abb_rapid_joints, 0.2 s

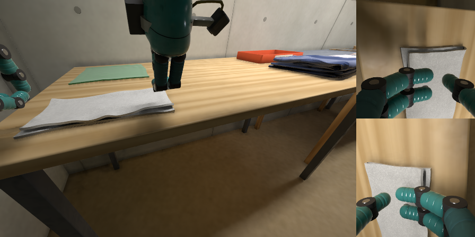R joints 105 55 -79 136 -120 92 107, 432 -89 62, 45 -1 -89, -89 3 -45, 10, tips 0 -39 145, 12 -13 135, -12 -11 136. L joints 99 67 -75 141 58 -87 -83, 433 139 61, 45 -1 -89, 89 -3 45, 13, tips 0 41 146, 12 11 136, -12 12 136. Torso joints 400. Base. Head -20 32. Camera 182 -31 149, 80 -29 -53, -34 -94 0
T_ROB_R: MoveAbsJ [104.7,54.8,-78.9,135.9,-120.4,91.7,107.2], vmax, fine, tool0;
T_ROB_R: g_MoveTo 9.8;
T_ROB_R: Set_thumb [0.0,-39.1,144.8];
T_ROB_R: Set_index [11.5,-13.2,135.2];
T_ROB_R: Set_middle [-11.5,-11.2,135.8];
T_ROB_L: MoveAbsJ [98.9,66.7,-75.2,140.6,58.2,-86.7,-83.1], vmax, fine, tool0;
T_ROB_L: g_MoveTo 12.7;
T_ROB_L: Set_thumb [0.0,41.2,145.7];
T_ROB_L: Set_index [11.5,10.9,135.8];
T_ROB_L: Set_middle [-11.5,11.9,135.7];
Set_torso [400.5];
Set_base [0.0,0.0,0.0];
Set_head [-20.0,32.0];

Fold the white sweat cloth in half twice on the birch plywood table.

T_ROB_R: MoveAbsJ [105.2,54.7,-78.3,133.0,-118.1,89.3,101.7], vmax, fine, tool0;
T_ROB_R: g_MoveTo 58.7;
T_ROB_R: Set_thumb [0.0,-49.1,145.8];
T_ROB_R: Set_index [11.5,27.5,146.5];
T_ROB_R: Set_middle [-11.5,27.6,146.2];
T_ROB_L: MoveAbsJ [99.2,66.1,-74.3,139.1,60.7,-87.0,-81.2], vmax, fine, tool0;
T_ROB_L: g_MoveTo 53.4;
T_ROB_L: Set_thumb [0.0,42.9,145.8];
T_ROB_L: Set_index [11.5,-27.7,147.0];
T_ROB_L: Set_middle [-11.5,-27.9,147.0];
Set_base [-0.1,0.0,0.0];
